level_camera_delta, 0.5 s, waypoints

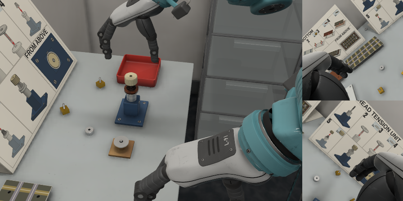R -38 410 607, 0 100 0, -98 0 19, 84, tips 15 -4 125, 23 93 125, 6 98 125. L 56 386 239, 0 100 0, 100 0 -7, 96, tips 15 12 123, 21 -106 124, 4 -106 125. Base. Camera 614, 1 66 75, 100 -1 0

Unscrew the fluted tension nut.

R496545531501531500464t500520500i500484500m501483500 L500500500500500500500 B500500500
